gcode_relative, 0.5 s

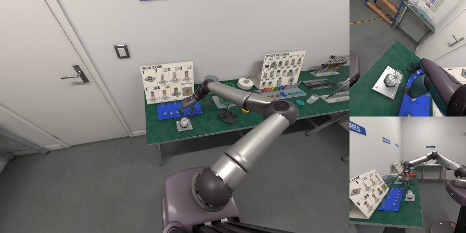R 518 -14 894, -1 4 -100, -4 100 4, 32, tips 15 24 125, 24 71 126, 7 71 126, -10 40 66, -21 39 59. Base. Head -9 52. Camera 17 141 1518, 61 -9 -79, -15 -99 0

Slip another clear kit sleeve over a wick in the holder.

G91 G1 X31.3 Y9.0 Z1.0 A-0.4 B0.4 C-18.4 S32.0
